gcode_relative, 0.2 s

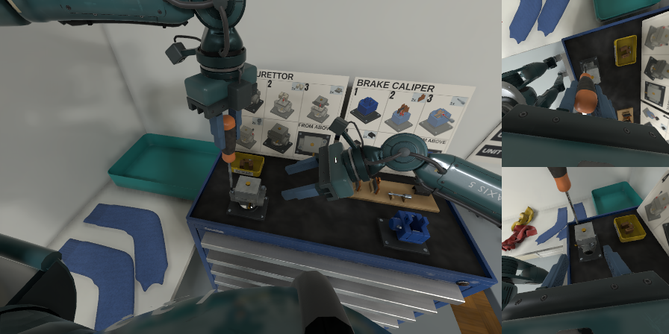R 432 15 125, -3 83 -56, 100 3 0, 66. L 413 145 235, 1 2 -100, 90 -44 0, 29. Base. Head 15 44. Camera 109 21 472, 69 18 -70, 25 -97 0

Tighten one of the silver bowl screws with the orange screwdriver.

T2 G91 G1 X0.0 Y-0.7 Z-4.7 A-0.2 B0.0 C0.8 S0.0
